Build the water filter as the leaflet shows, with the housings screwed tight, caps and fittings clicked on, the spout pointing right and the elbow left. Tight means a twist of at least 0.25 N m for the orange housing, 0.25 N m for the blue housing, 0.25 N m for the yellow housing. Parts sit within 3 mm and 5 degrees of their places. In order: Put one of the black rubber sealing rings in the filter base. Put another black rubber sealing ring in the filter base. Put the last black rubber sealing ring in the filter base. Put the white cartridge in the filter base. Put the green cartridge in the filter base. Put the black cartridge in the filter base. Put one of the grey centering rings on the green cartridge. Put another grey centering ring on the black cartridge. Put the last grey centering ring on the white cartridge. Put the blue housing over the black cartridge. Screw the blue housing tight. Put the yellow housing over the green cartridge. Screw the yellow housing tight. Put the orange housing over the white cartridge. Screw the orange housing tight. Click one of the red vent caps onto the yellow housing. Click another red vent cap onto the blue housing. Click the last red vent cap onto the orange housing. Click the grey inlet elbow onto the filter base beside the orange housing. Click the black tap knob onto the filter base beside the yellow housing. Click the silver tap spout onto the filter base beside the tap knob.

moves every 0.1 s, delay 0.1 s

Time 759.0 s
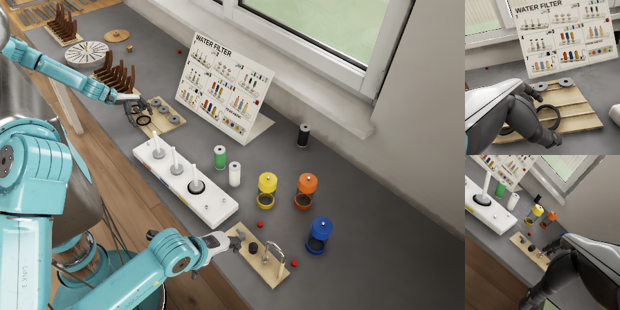C547 R490695349500600500577500564096t515488623i521606624m504606625e415653288 L408726517541587471443500418050t515498625i515409625m506456574e316642506

L500505500
hold
hold
Li500501500
Lt500495500i500507500
Lt500489500i500512500
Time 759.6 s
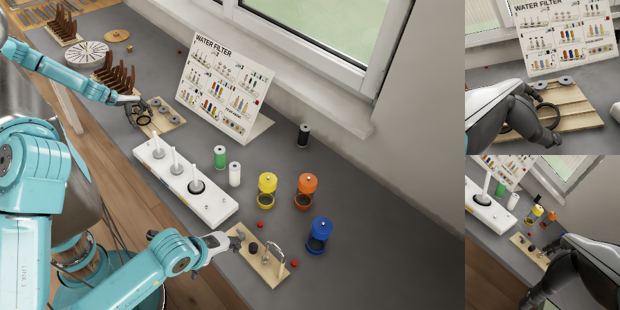C547 R490695349500600500577500564096t515488623i521606624m504606625e415653289 L408727517541587471443500418050t515498625i515409625m506456574e317643505

Lt500489500i500512500
Lt500490500i500512500
Lt500501500i500501500
Lt500497500i500504500m500500498
Lt501494499i501506499m500500497
Lm500500497
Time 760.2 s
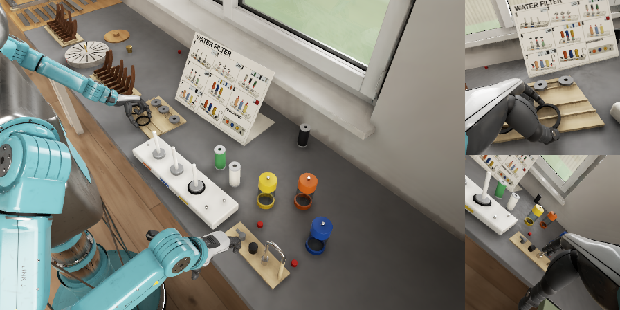C547 R490695349500600500577500564096t515488623i521606624m504606625e415653289 L408727518541587471443500418038t515491625i515419626m506456574e317642505

Lt501492499i501508499m500500497
Lt500492500m500500497
Lm500500497
Lm500500497
hold
L500497500m500500497
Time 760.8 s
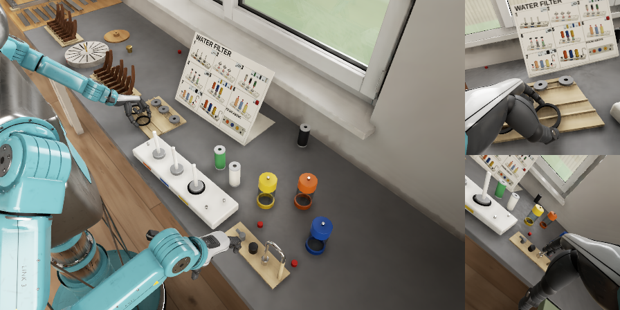C547 R490695349500600500577500564096t515488623i521606624m504606625e415653289 L408727518541587471443500418036t515490624i515420625m506456568e317642505

L500486500
L500474499
L502463496m500499498
L503457494
L504454492
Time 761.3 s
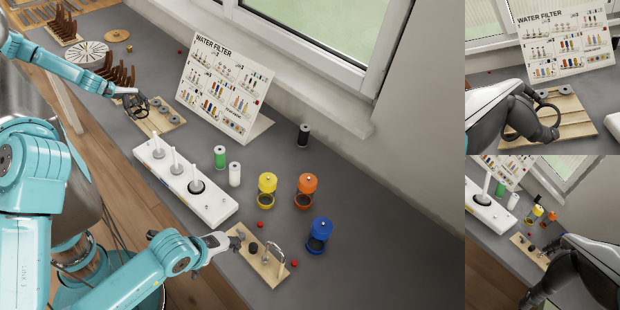C547 R490695349500600500577500564096t515488623i521606624m504606625e415653289 L408715517541587471443500418037t515490624i515420625m506455564e314636508

L505455491
L507455489
L510457486500500500500
L513461480500499500500e504489504
L516468474500497500500
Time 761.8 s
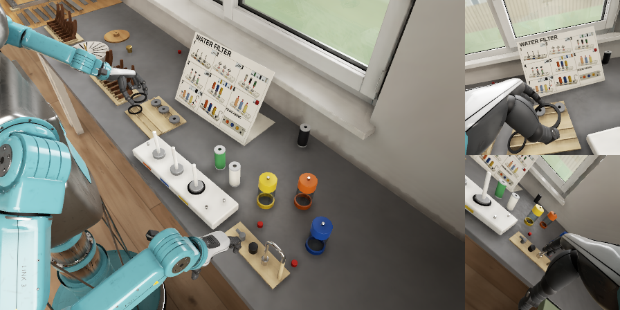C547 R490695349500600500577500564096t515488623i521606624m504606625e415653289 L412691511541587472444500417037t515490624i515420625m506455564e310625510

L520477467500496500500
L523486463500496500500
L525493461500496500500
L525498460500495500500e542523502
L525501459500495500500
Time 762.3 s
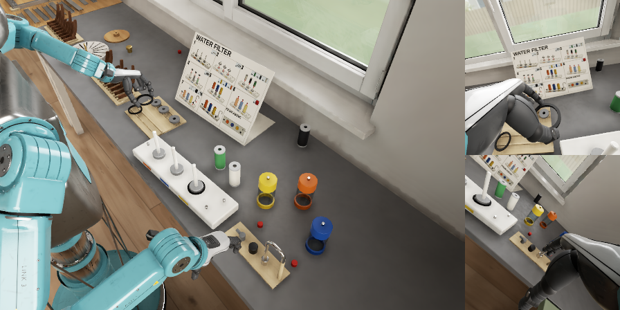C547 R490695349500600500577500564096t515488623i521606624m504606625e415653289 L424682492543587475450500414037t515490625i515420625m506455564e322630512

L524501460500495500500
L524502459500495500500e550525489
L525502459500495500500
L525501459500495500500
L524501459500495500500e550520475
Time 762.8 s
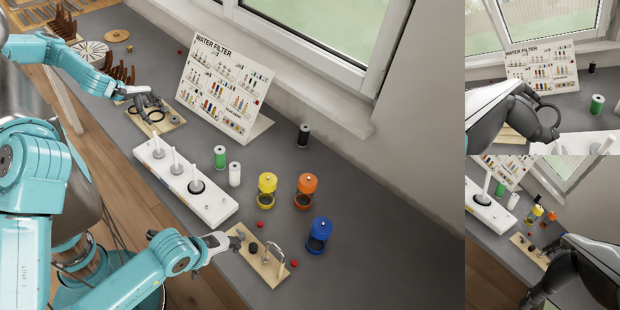C547 R490695349500600500577500564096t515488623i521606624m504606625e415653288 L435683473545587479457500410037t515490625i515420625m506455564e347643508

L523502459500495500500
L522504461500495500500
L520506465e536512471
L517508471500498500500
L513508480
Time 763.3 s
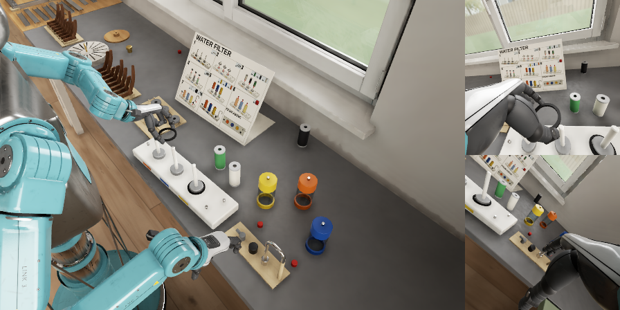C547 R490695349500600500577500564096t515488623i521606624m504606625e415653288 L449685451547587483465500406037t515490625i515420625m506455564e371652493

L508507487
L504504494
hold
L500500500
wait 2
L500504500
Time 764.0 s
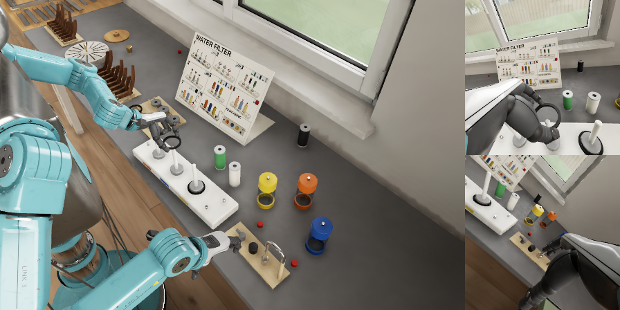C547 R490695349500600500577500564096t515488623i521606624m504606625e415653288 L452688446547587483466500406037t515490625i515420625m506455564e376654487

L500511500
L500518501
L500522501500500499500e495504498
L500524500
L500524500
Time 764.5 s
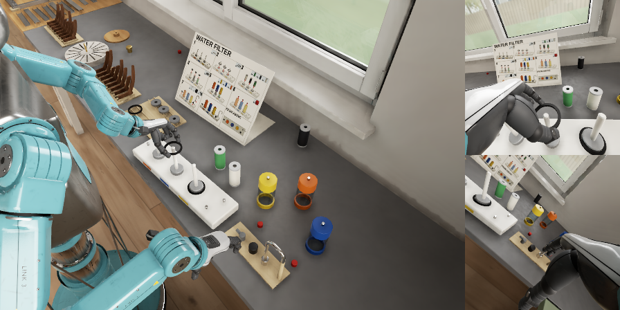C547 R490695349500600500577500564096t515488623i521606624m504606625e415653288 L452694446547587483466500406037t515490625i515420625m506455564e374656487

L500524500
L500523500
L500523500e498505496
L500524501
L500522501
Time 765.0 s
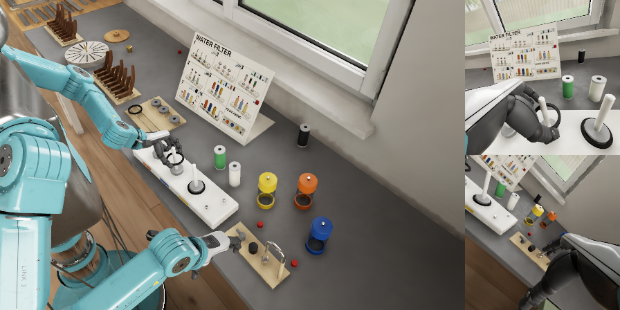C547 R490695349500600500577500564096t515488623i521606624m504606625e415653289 L452708447547586483466500406037t515490625i515420625m506455564e372660484

L500520500
L500516500
L500511500
L500506500
hold
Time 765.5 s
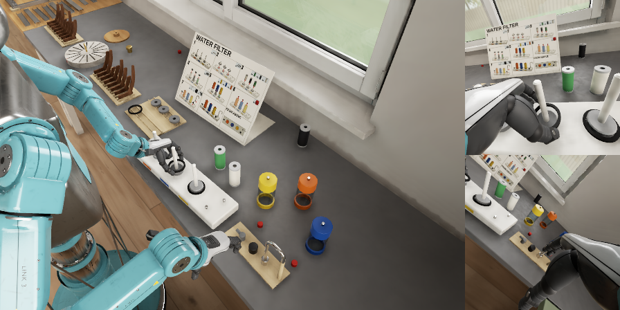C547 R490695349500600500577500564096t515488623i521606624m504606625e415653289 L452717447547586483466500406037t515490625i515420625m506455564e370663482

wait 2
L500501500
L500502499
L499503499
L499504500
L499504500
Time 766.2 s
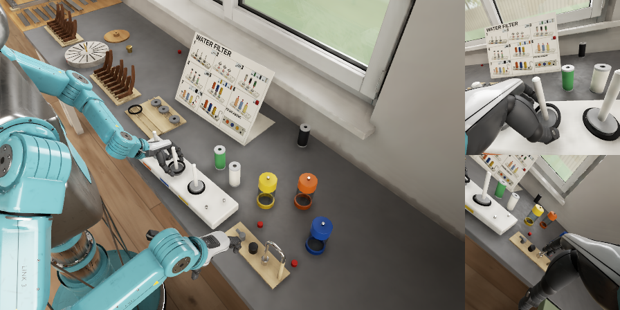C547 R490695349500600500577500564096t515488623i521606624m504606625e415653289 L452718446547586483466500406037t515490625i515420625m506455564e370663481

L500504500e502499500
L500504500
L500504500
L500504500
L500503500
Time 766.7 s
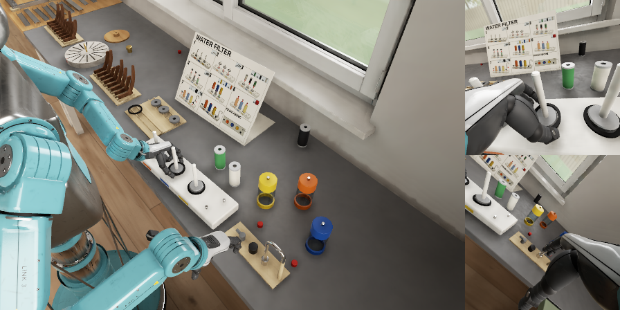C547 R490695349500600500577500564096t515488623i521606624m504606625e415653289 L452720447547586483466500406037t515490625i515420625m506455564e370664481

L500502500
L500502500
L500500500
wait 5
Lt500495500i500505500
Lt500499500i500501500
Lt500501500i500499500
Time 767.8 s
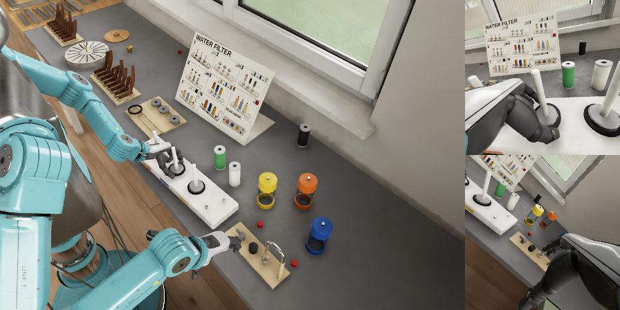C547 R490695349500600500577500564096t515488623i521606624m504606625e415653289 L451721447547586483466500406037t516490625i515420625m506455564e370664481

L500499500t500502500i500499500
Lt500502500i500498500
Lt500503500i500498500
Lt500506500i500492500m500501503
Li500492500m500501506
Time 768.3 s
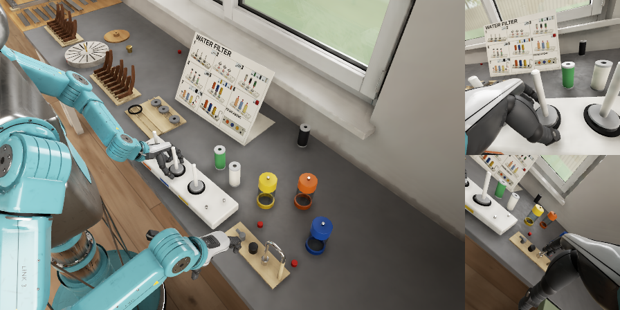C547 R490695349500600500577500564096t515488623i521606624m504606625e415653289 L451720447547586483466500406042t515493625i515417625m506455564e370664481

Lm500501507
Lm500500506
Lm500500505
hold
hold
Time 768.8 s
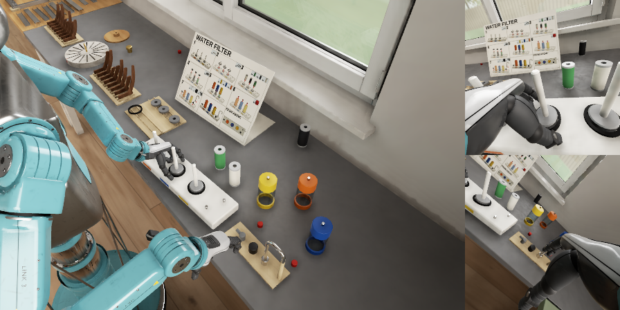C547 R490695349500600500577500564096t515488623i521606624m504606625e415653289 L451720447547586483466500406049t516497625i515410625m506456573e370664481

L500499500
hold
L501499500
hold
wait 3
L499488500t500501500i500499500
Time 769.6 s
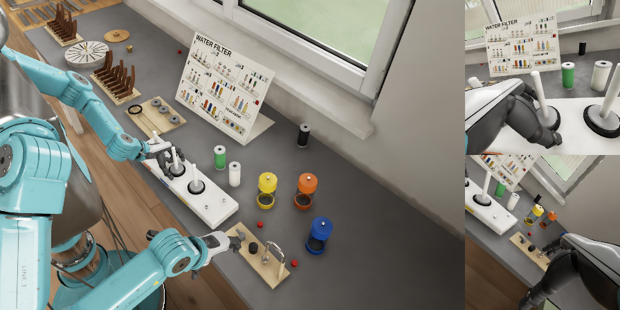C547 R490695349500600500577500564096t515488623i521606624m504606625e415653289 L452720447547586483466500406049t515498625i515410625m506456574e370664481

L499475500
L500463500i500499500e505489510
L500456499
L500452500
L499452501e510485509
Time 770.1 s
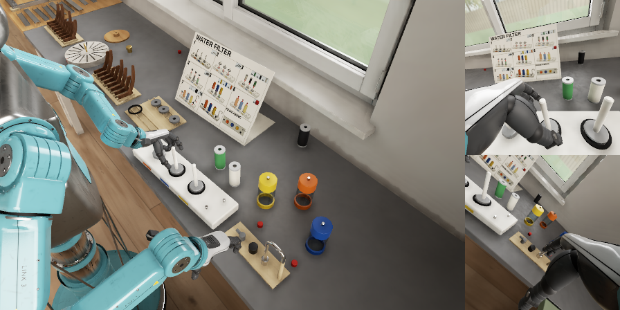C547 R490695349500600500577500564096t515488623i521606624m504606625e415653288 L451703446547586483466500406051t515498625i515409625m506456574e371660485

L498453504
L496457510500501500500
L488470523500502500500e488484524
L480484535501503501500
L475495540500504501500
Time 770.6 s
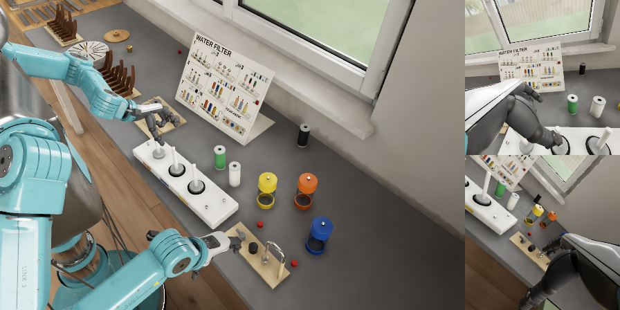C547 R490695348500600500577500564096t515488623i521606624m504606625e415653289 L449683451547586482465500406051t515498625i515409625m506456574e372652492

L474499541500505500500e452484532
L474501541500504500500
L474500541500504500500
L474500541500504500500e448476519
L474500542500504500500
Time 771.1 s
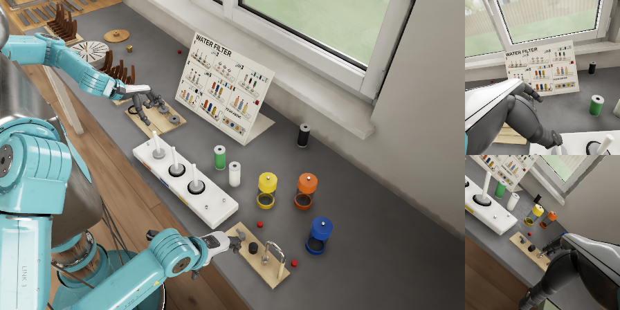C547 R490695349500600500577500564096t515488623i521606624m504606625e415653288 L434682475545587479457500410051t515498625i515409625m506456574e347644508

L475500542500504500500
L474501541500504500500
L475501541500504500500
L474501541500504500500
L474501541500504500500
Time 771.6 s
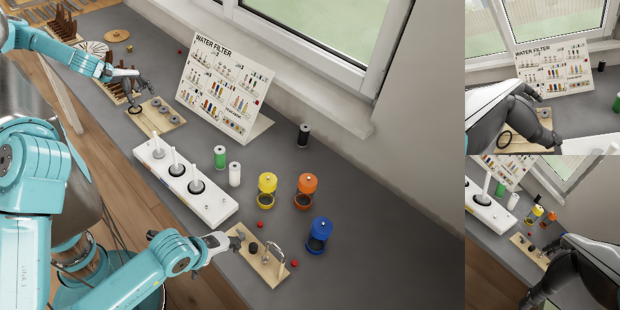C547 R490695349500600500577500564096t515488623i521606624m504606625e415653289 L420682496543587475450500413051t515498625i515409625m506456574e321630512

L474502542500504500500
L475506541500504500500
L476513540500503500500
L478522536500503500500
L480529533
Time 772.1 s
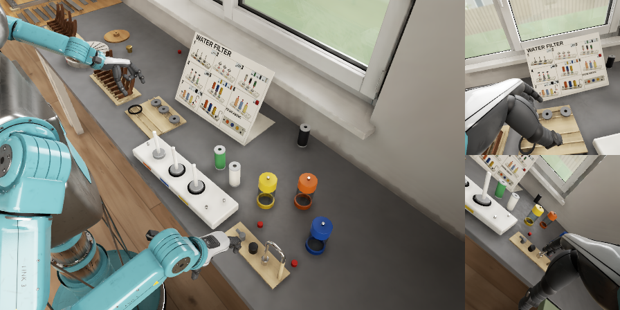C547 R490695349500600500577500564096t515488623i521606624m504606625e415653289 L407686518542587473444500417051t515498625i515409625m506456574e305620509

L484536527500501500500
L487540522
L489544517
L491545515
L492541514
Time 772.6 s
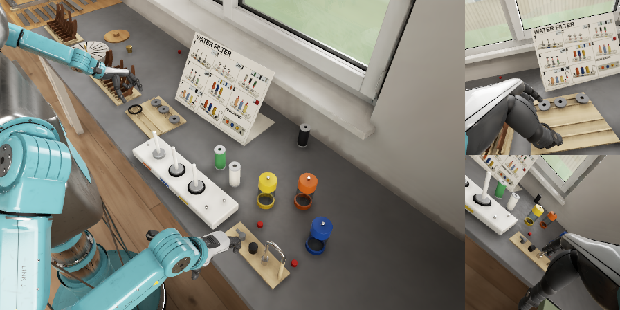C547 R490695349500600500577500564096t515488623i521606624m504606625e415653289 L399707530541587471443500418051t515498625i515409625m506456574e306624508

L493535512
L495526509
L497518507
L498509504
L499503501500500501500
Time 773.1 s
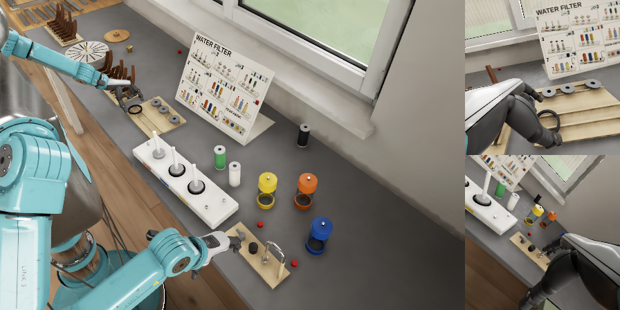C547 R490695349500600500577500564096t515488623i521606624m504606625e415653289 L396721535541587472443500418051t515498625i515409625m506456574e311634507

L500500500
hold
hold
L500501500
L500504500
L500506500
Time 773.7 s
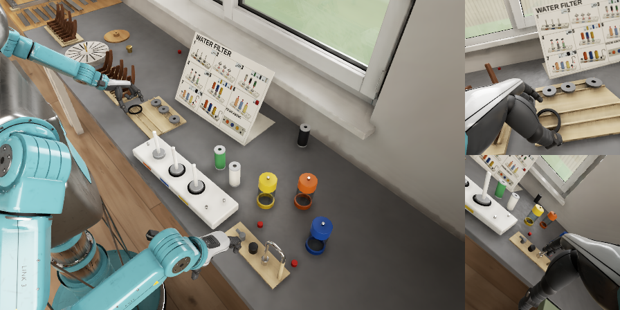C547 R490695349500600500577500564096t515488623i521606624m504606625e415653289 L396722535541587472443500418051t515498625i515409625m506456574e312634508

L500506500
L500505500
L500505499
L500506499
L500506500
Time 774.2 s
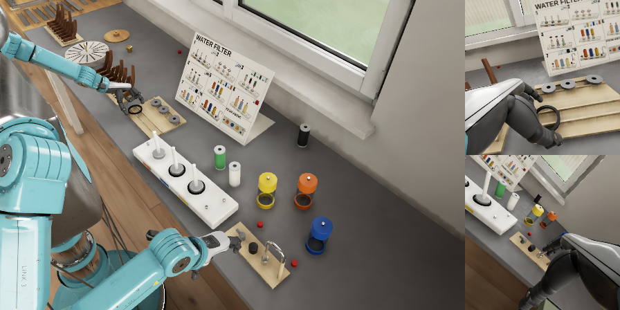C547 R490695349500600500577500564096t515488623i521606624m504606625e415653289 L396725535540587471443500418051t515498625i515409625m506456574e313636507

L500506501
L499505500500500499500
L499504500
hold
hold
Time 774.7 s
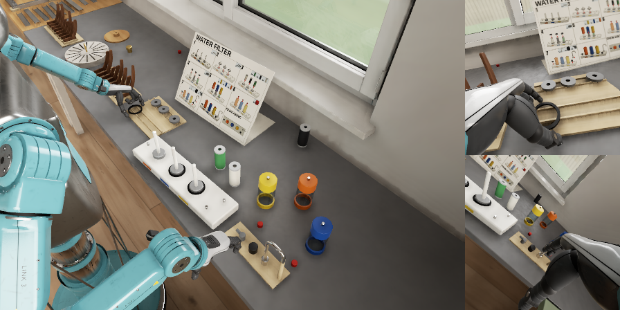C547 R490695349500600500577500564096t515488623i521606624m504606625e415653289 L396728535541587471443500418051t515498625i515409625m506456574e313639506

Li500501500
Lt500495500i500506500
Lt500489500i500512500
Lt500489500i500512500
Lt500490500i500512500
Lt500501500i500501500
Lt500497500i501504500m500500499
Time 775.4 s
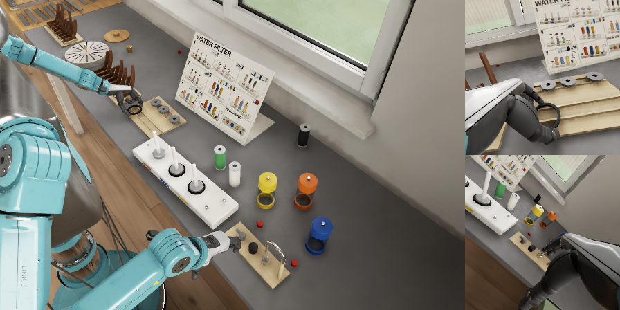C547 R490695349500600500577500564096t515488623i521606624m504606625e415653289 L396728535541587472443500418037t515490625i515419625m506456574e313639506

Lt500494499i501506499m500500497
hold
Lt500492499i500508499m500500497
Lm500500497
Lm500500497
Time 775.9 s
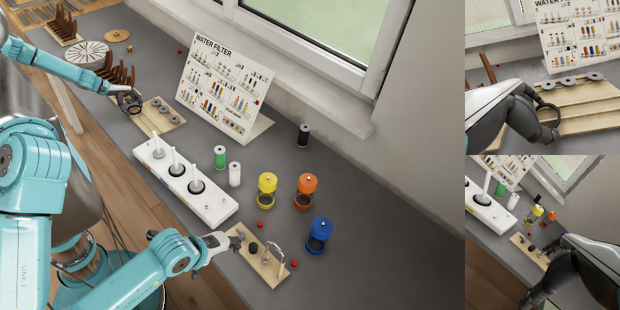C547 R490695349500600500577500564096t515488623i521606624m504606625e415653289 L396728535541587472443500418037t515490624i515420625m506456571e313639506

Lm500500497
hold
L501497500m500500497
L501488500
L500477500
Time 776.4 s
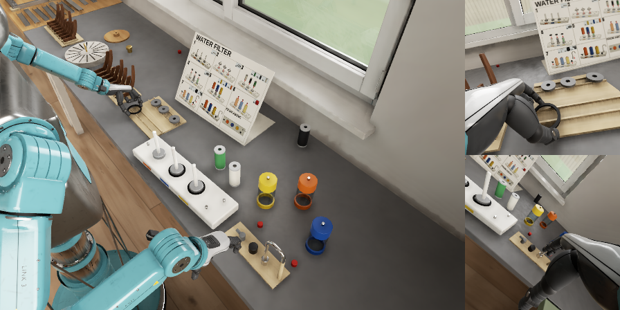C547 R490695349500600500577500564096t515488623i521606624m504606625e415653289 L396727535541587472443500418037t515490624i515420625m506456566e313639506

L501465497m500499498
L503458494
L504455492e490466506
L504456492
L505456491
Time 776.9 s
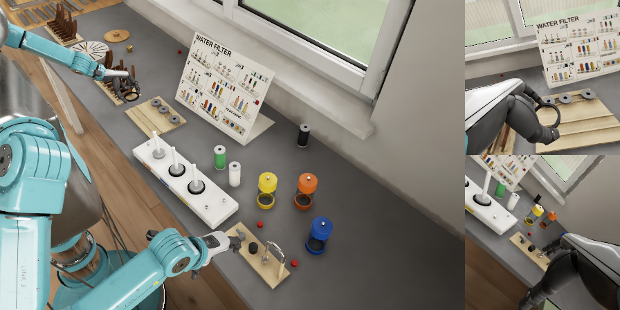C547 R490695349500600500577500564096t515488623i521606624m504606625e415652289 L397709533541587472443500418037t515490624i515420625m506455564e308625509

L506458487
L509461482499499500500
L512466475499498500500
L516473469500497500500
L519482465500496500500
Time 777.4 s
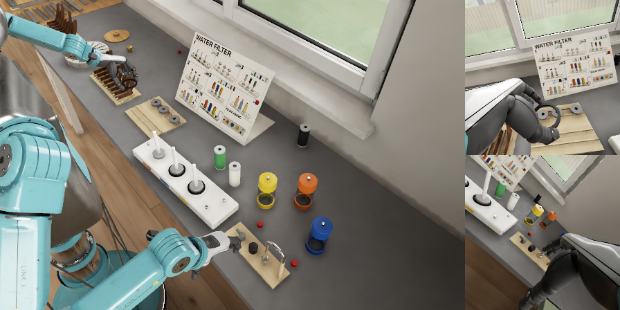C547 R490695349500600500577500564096t515488623i521606624m504606625e415652289 L401687525542586472445500417037t515490624i515420625m506455564e302616508

L521491462500495500500
L522497460500495500500
L522500460500495500500
L521501460500495500500e532517509
L521502460500495500500
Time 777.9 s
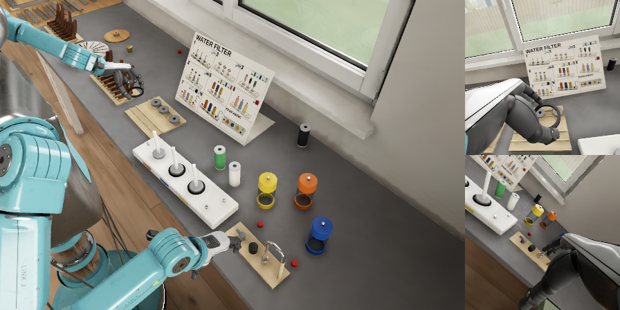C547 R490695349500600500577500564096t515488623i521606624m504606625e415652289 L413683503544587477453500412037t515490624i515420625m506455564e310621511

L521502460500495500500
L521501459499495500500
L521501460500495501500
L521502459500495501500e552525494
L521503460500495500500
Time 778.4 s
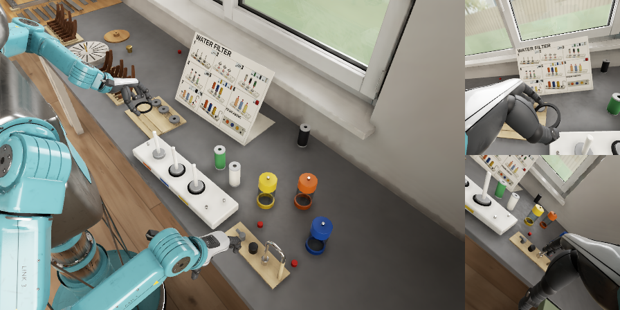C547 R490695349500600500577500564096t515488623i521606624m504606625e415653288 L423683484546587480461500408037t515490624i515420625m506455564e332634512

L519506465
L516509471500498500500
L512509479e525513488
L507508485
L504504493
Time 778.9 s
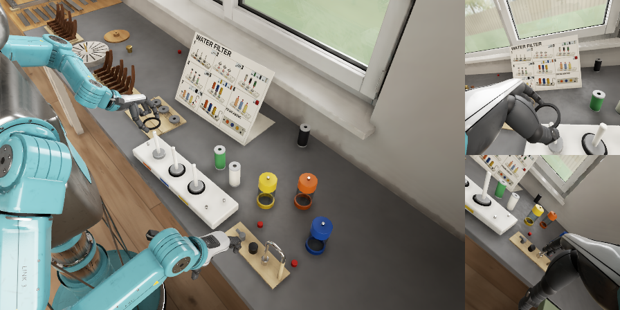C547 R490695349500600500577500564096t515488623i521606624m504606625e415653288 L433687467547587483466500406037t515490624i515420625m506455564e353645506

hold
hold
L499501500
L499506500
L500512500
L500519500
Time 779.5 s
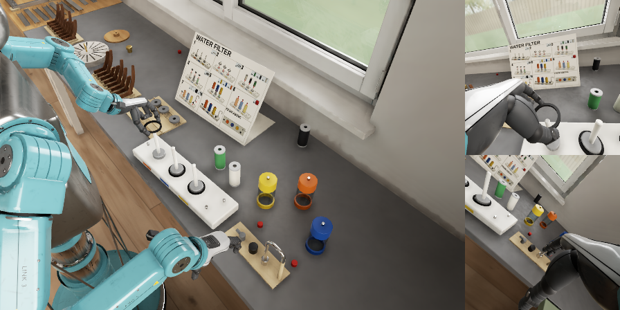C547 R490695349500600500577500564096t515488623i521606624m504606625e415653288 L433689465547587483466500406037t515490624i515420625m506455564e354646505

L499523499
L499525500e498507496
L499525500
L500524500
L500524500
